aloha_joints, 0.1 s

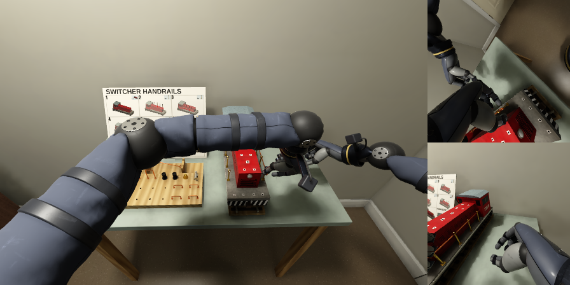R joints 57 75 -69 97 -70 30 -165, 565 -312 914, 4 64 -77, 100 0 6, 4, tips 15 32 125, 16 60 125, 6 43 74, -10 40 66, -21 39 59. L joints 91 -14 -89 73 71 -81 -6, 483 -182 950, 33 48 -81, -13 88 46, 11, tips 15 -28 125, 15 -65 125, 6 -43 74, -10 -40 66, -21 -40 59. Torso joints 655. Base. Camera 135 -2 1375, 76 -2 -65, -2 -100 0
[1.582, -0.246, -1.561, 1.282, 1.232, -1.416, -0.097, 0.11, 0.015, -0.028, 0.125, 0.015, -0.065, 0.125, 0.006, -0.043, 0.074, -0.010, -0.040, 0.066, -0.021, -0.040, 0.059, 1.001, 1.308, -1.211, 1.687, -1.214, 0.526, -2.888, 0.05, 0.015, 0.032, 0.125, 0.016, 0.060, 0.125, 0.006, 0.043, 0.074, -0.010, 0.040, 0.066, -0.021, 0.039, 0.059, 0.655, 0.000, 0.000, 0.000]

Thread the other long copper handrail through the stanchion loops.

[1.591, -0.225, -1.535, 1.323, 1.235, -1.429, -0.033, 0.12, 0.015, -0.028, 0.125, 0.015, -0.064, 0.125, 0.006, -0.043, 0.074, -0.010, -0.040, 0.066, -0.021, -0.040, 0.059, 1.001, 1.308, -1.211, 1.688, -1.214, 0.526, -2.888, 0.05, 0.015, 0.032, 0.124, 0.015, 0.060, 0.125, 0.006, 0.044, 0.074, -0.010, 0.040, 0.067, -0.021, 0.039, 0.059, 0.655, 0.000, 0.000, 0.000]
